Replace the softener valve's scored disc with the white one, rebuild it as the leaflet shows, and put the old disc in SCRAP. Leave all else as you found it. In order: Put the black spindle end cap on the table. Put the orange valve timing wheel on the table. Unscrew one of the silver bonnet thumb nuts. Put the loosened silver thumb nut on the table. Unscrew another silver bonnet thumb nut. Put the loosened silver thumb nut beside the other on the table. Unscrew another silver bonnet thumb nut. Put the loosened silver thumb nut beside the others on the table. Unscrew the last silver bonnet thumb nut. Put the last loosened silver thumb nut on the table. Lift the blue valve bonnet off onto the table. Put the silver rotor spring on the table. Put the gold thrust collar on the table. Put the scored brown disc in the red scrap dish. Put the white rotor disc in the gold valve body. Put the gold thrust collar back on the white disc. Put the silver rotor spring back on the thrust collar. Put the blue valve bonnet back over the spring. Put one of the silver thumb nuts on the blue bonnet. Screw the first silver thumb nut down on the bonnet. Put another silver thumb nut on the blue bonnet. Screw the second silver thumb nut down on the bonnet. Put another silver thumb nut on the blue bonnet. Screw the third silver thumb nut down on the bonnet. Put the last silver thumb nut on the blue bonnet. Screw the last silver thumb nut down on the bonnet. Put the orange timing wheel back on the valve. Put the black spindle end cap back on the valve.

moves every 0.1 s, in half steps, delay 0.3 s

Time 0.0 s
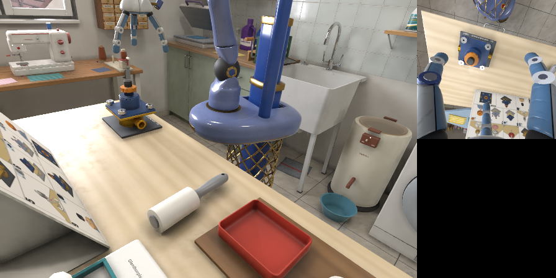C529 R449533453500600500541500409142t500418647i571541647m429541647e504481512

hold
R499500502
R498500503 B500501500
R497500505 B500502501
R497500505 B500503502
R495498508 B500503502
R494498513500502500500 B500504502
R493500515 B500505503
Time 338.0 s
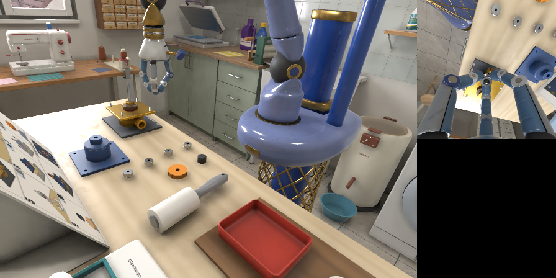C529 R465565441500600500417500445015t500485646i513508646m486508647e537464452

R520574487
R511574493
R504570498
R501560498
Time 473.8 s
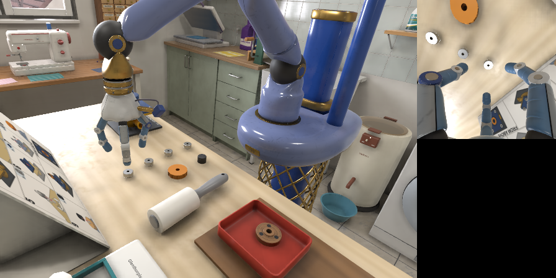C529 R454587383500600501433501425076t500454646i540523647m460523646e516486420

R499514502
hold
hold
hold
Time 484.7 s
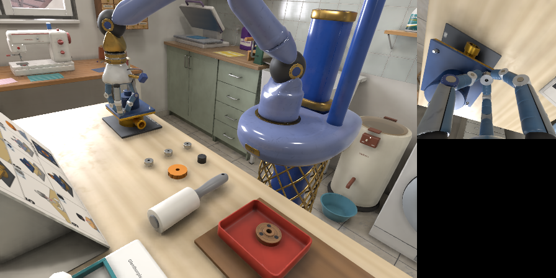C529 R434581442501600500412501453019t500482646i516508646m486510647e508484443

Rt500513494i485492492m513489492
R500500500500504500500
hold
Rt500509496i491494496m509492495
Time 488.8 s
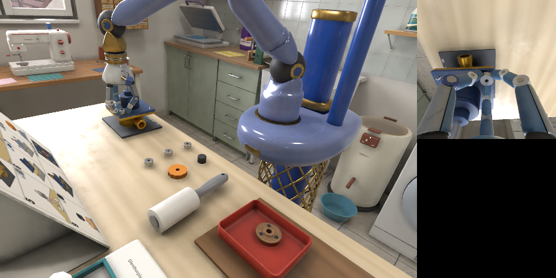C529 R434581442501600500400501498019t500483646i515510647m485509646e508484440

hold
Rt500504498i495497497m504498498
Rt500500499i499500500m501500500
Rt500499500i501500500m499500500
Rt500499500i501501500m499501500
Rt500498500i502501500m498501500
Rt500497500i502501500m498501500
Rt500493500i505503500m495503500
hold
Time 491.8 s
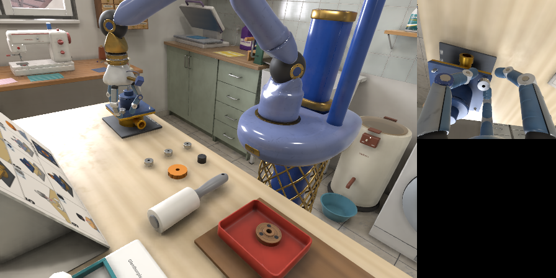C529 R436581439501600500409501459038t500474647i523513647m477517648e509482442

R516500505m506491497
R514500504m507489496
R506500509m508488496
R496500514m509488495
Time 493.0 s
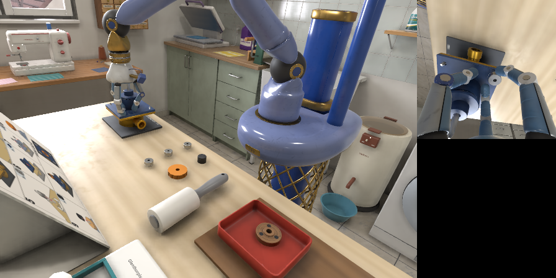C529 R436581445501600500409501459036t500474647i526512647m480511646e508483444

R489500507i492502498
R489500507i491501498
R488500500
R485500490i492497498
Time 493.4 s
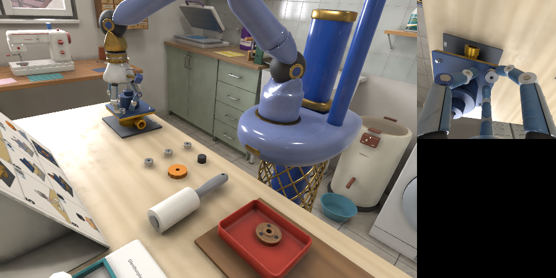C529 R434581445501600500409501459039t500474647i526514647m478513647e507484444

R484500485
R485498483i502498500
R496500488i504499501
R505500492i504500501
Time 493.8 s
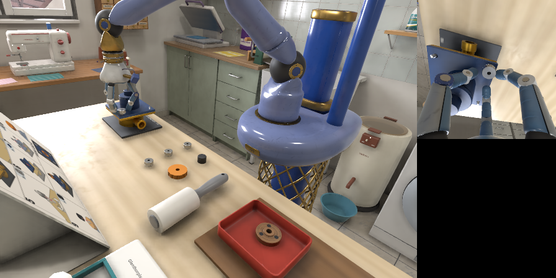C529 R430581444501600500409501459034t500474647i518514645m477513647e505487444

R509500489t500503499i503500501
R509500486t500504499
R507500485t500505499
R505500484
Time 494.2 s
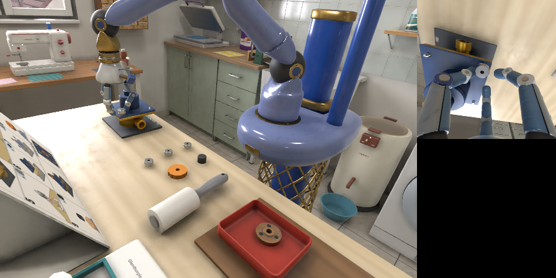C529 R430581442501600500409501459037t500471647i521513646m477513647e505487443

R502500485t500507498
R500500486
R497500486t500508497
R497498486t500509497
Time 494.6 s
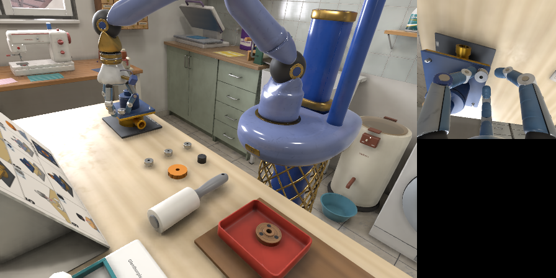C529 R432581440501600500409501459038t500470648i522513647m477513647e506486442

R505498489t500510497
R516500494t500510497
R521500497t500508497
R523498498
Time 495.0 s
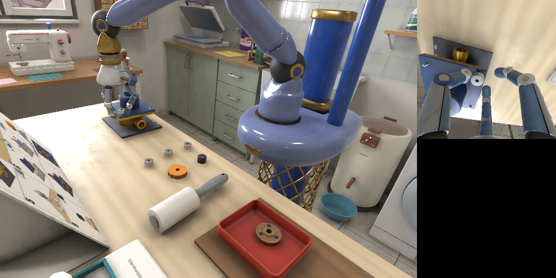C529 R432581437501600500409501459036t500473647i522513647m477513647e506486441

R515498502t500497501
R506498509t500494502
R503500514t500494502m502496499
R503500514m501494499
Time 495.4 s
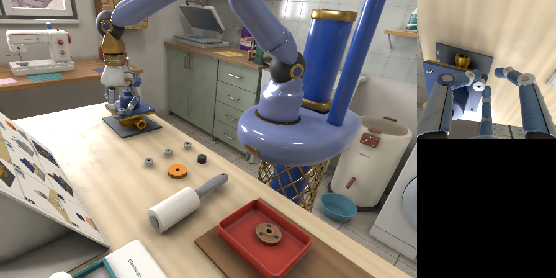C529 R436581437501600500409501459033t500481644i522513647m476516647e509483441

R506500513m501494499
R509500513m501493499
R512500510m502492499
R514500509m502491498
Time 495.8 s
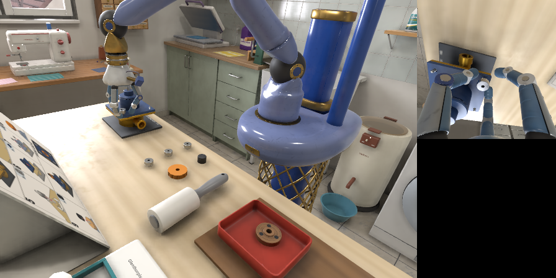C529 R436581439501600500409501459037t500474646i522513647m477518647e509482442

R513500506m503489498
R512500503m505490497
R505500508m507492497
R493500515m507495497
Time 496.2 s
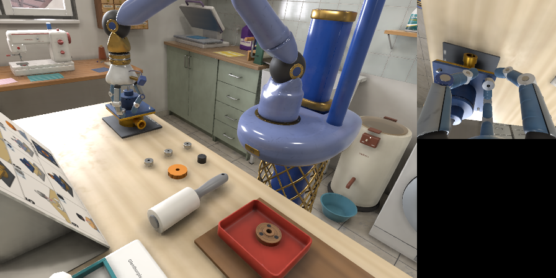C529 R438581441501600500409501459039t500474646i522513647m474516648e511481443

R485500519
R485500519m501504501
R489498510m498506502
R490498501m497506502
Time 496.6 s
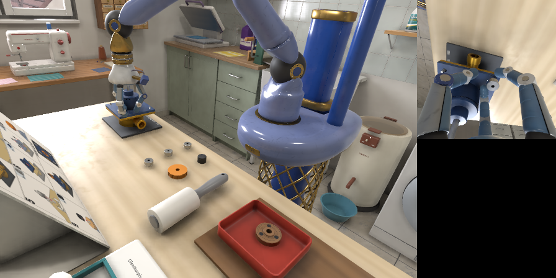C529 R438581443501600500409501459033t500474646i522513647m479506645e510481444

R488500500i496502499
R488500500e494508491
R489500502i494503499
R488500504i493503499m500501500
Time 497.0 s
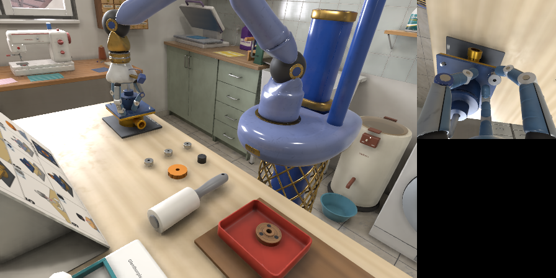C529 R435581445501600500409501459037t500474646i526511647m478512646e508483444

R489500507i492502498
R491500506i492501498
R498500499i492500498
R505500489i492498498
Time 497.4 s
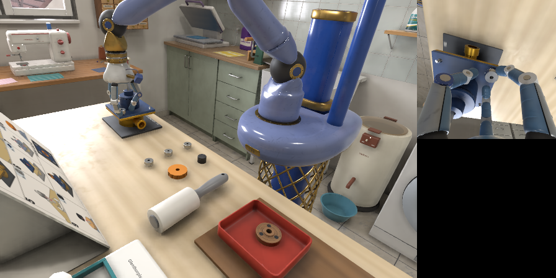C529 R434581445501600500409501459038t500474646i526514648m478513646e507484443

R508500484i493497498
R507500481i495496498
Ri500497499
Ri504499501
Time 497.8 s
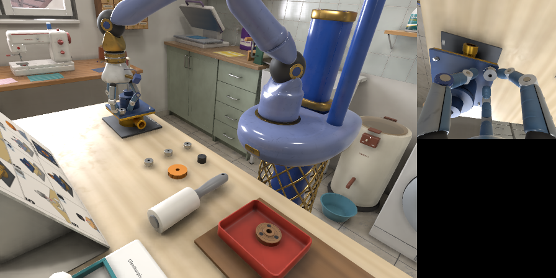C529 R433581444501600500409501459035t500474646i520516646m478513646e507484442

Ri505500501
Ri504500501
hold
Ri501500501
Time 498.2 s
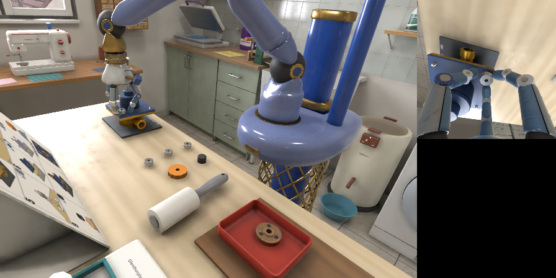C529 R434581442501600500409501459034t500474646i519513645m478513646e508484442

R501500498
R505500489
R509498482
R511498479
R510498480
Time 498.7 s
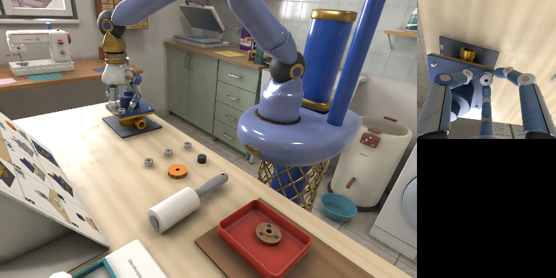C529 R434581441501600500409501459036t500474646i522513647m478513646e508484441

R506500490
R503502502m504497499
R501502510m505496499
R504500512m506495499
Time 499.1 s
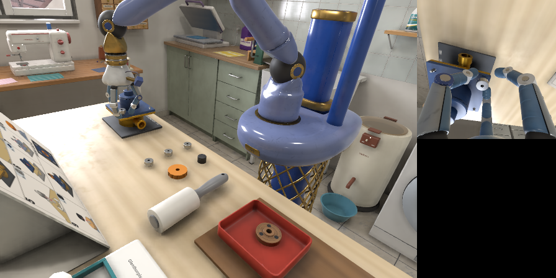C529 R436581437501600500409501459039t500474646i522513647m474516647e509483440

R507500511m505494499
R509500513m504492498
R510500511m504492498
R514500509m504491498
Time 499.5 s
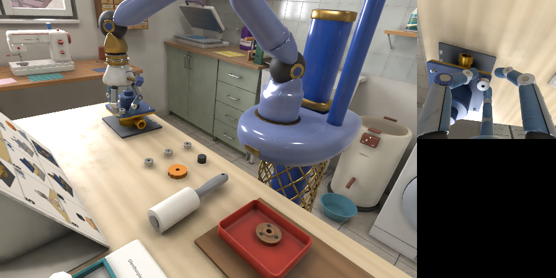C529 R436581439501600500409501459038t500474646i522513647m477518647e510482441

R516500505m505490497
R514500504m506488497
R505500508m507488496
R495500516m509491496
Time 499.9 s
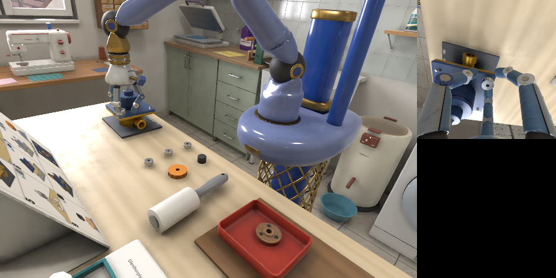C529 R438581441500600500409500459039t500474646i522513647m475518648e511481442

R488500519
R485500519m502502500
R488500511m497506502
R491500504m496507502
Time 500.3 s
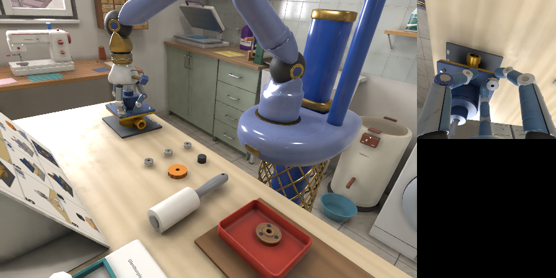C529 R438581443501600500409501459032t500474646i522513647m480506645e510482443

R488500500
R488500500i495502499
R489500502
R488500504i493502498
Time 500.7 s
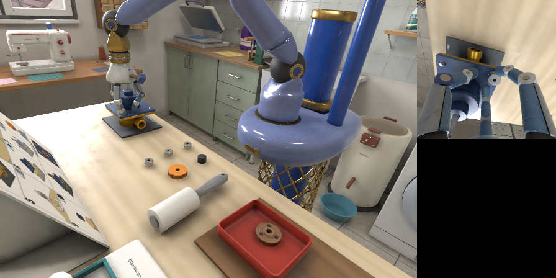C529 R436581445501600500409501459036t500474646i526512647m479512646e508483443

R489500507i492502498
R491500506
R488500500i491500497
R485500490
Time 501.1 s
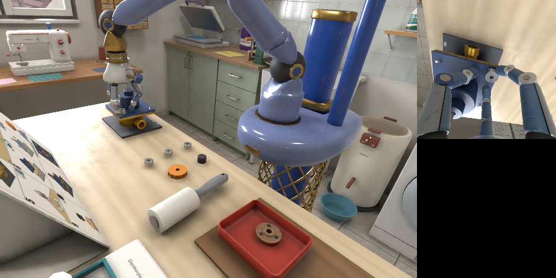C529 R433581445501600500409501459038t500474646i526514647m478513646e507484443

R484500485i495497498
R485498483i502498501
R495500490i504499501
R504502490i504500502
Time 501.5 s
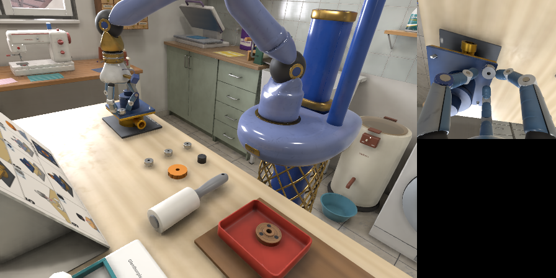C529 R430581443501600500409501459033t500474646i518514645m478513646e505487443

R507502488t500504499i503500501
R509500486
R507500485t500505499
R504500486t500506499
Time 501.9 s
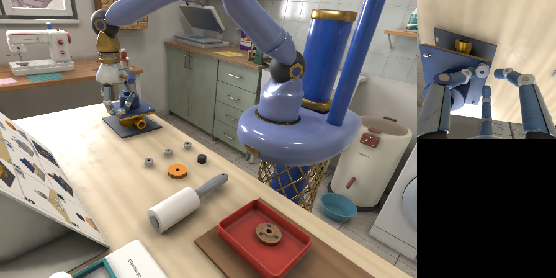C529 R430581442501600500409501459037t500471647i522513646m478513646e505487442

R502500485t500507499
R500500486t500508498
R497500486
R497500486t500509497
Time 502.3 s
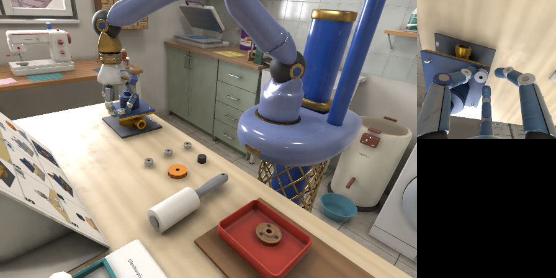C529 R432581440501600500409501459038t500470648i522513647m478513646e506486441

R506500490t500510497
R515500495t500510497
R522498499
R523498501
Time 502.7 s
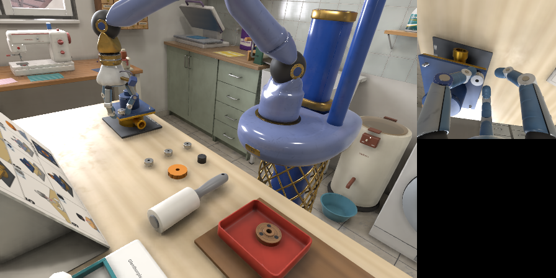C529 R432581437501600500409501459037t500472647i522513647m478513646e506486440

R515500502t500497501
R505500508t500494502
R502500511m501496500
R504500512m501494500
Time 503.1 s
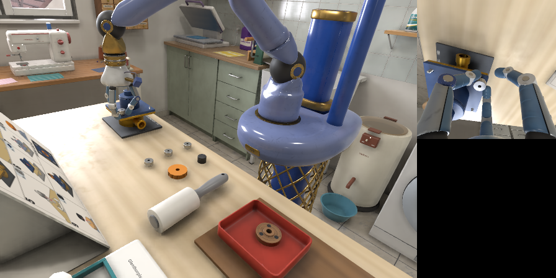C529 R436581437501600500409500459033t500480645i522513647m476516647e509483440

R508500514
R509500513m501493499
R512502510m502492499
R514502509m502490498
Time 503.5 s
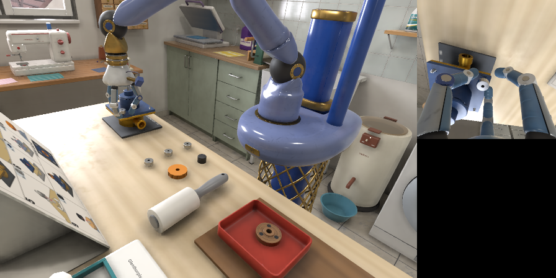C529 R436581439501600500409500459037t500475647i522513647m477518647e510482441

R515500507m503489498
R512500503m505490497
R503500507m507493497
R491500514m506496498
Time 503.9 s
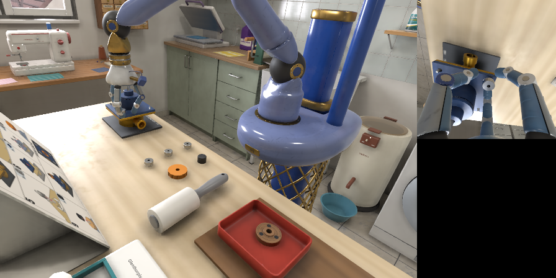C529 R438581441501600500409501459039t500475647i522513647m473515648e511481442

R485500519
R488500519m501504501
R489498510m498507501
R489498502
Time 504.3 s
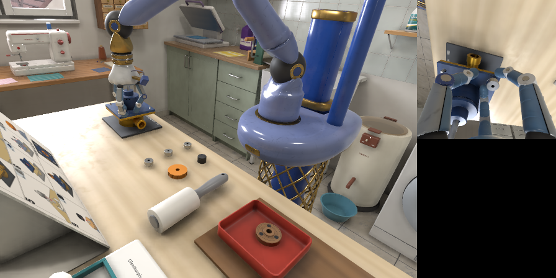C529 R438581443501600500409501459033t500475647i522513647m479506645e510482443

R488500500i497501500
R488500500i495502500
R489500502i494502499
R488500504i493503499
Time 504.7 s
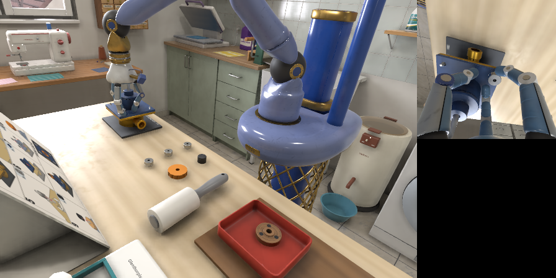C529 R436581445501600500409501459037t500475647i526511647m478512646e508483443

R489500507i492503498
R490502508i491502498
Ri491500498
Ri491498497
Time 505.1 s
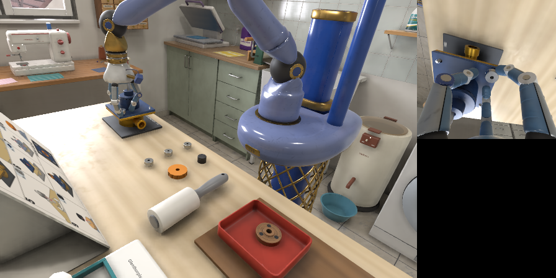C529 R434581445501600500409501459038t500475647i527513648m477513646e507484444

Ri492497497
Ri493496497
Ri493495497
hold
